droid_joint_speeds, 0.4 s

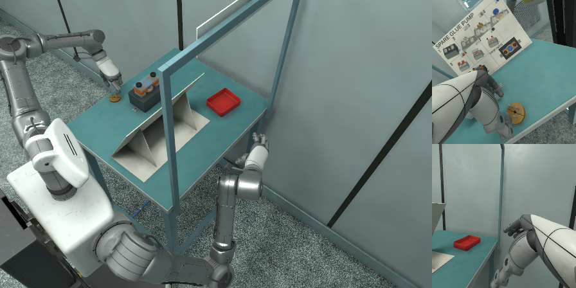R joints 27 24 -3 129 38 -74 41, 645 -168 164, 34 63 -70, 89 2 45, 104, tips 9 -10 133, 25 112 135, 7 113 135, -11 113 131. L joints 83 95 -96 90 145 -70 -90, 514 521 60, 0 0 -100, -8 100 0, 31, tips 14 -18 125, 17 -83 127, 7 -47 80, -11 -43 71. Torso joints 639. Base. Camera -19 -591 1220, 45 39 -80, 70 -71 5

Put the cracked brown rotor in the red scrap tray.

[0.00, 0.00, 0.00, 0.00, 0.00, 0.00, 0.00, 0.00, 0.000, 0.000, 0.000, 0.000, 0.000, 0.000, 0.000, 0.000, 0.000, 0.000, 0.000, 0.000, -0.01, -0.01, 0.00, -0.01, 0.00, 0.00, -0.01, 0.73, 0.002, -0.006, -0.002, 0.000, 0.001, -0.002, -0.003, 0.000, -0.001, 0.000, 0.000, -0.004, 0.000, 0.000, 0.000, 0.000]
